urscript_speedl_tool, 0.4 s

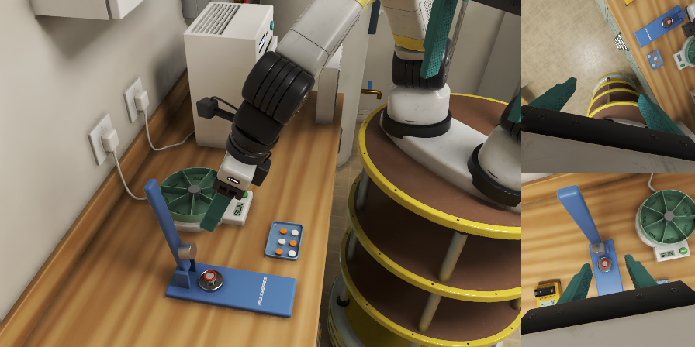R -82 525 540, -39 92 8, 19 0 98, 60. L 243 251 457, 0 100 0, -55 0 83, 110. Camera 716, 0 64 77, 100 1 0

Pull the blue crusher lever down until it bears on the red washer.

speedl(in_tool([0.155, -0.048, -0.027, 0.00, 0.19, 0.01]), a=5) # right
rq_move(116) # right
speedl(in_tool([0.001, -0.001, 0.000, 0.00, 0.00, 0.00]), a=5) # left
rq_move(0) # left
